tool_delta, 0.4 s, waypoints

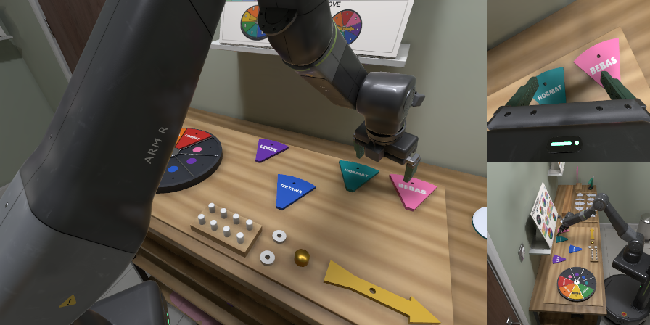R 323 382 473, 35 90 27, 60 1 -80, 110. Base. Camera 444, -3 61 79, 100 5 0

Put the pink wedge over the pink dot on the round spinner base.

R528560525499506499499 B500500500
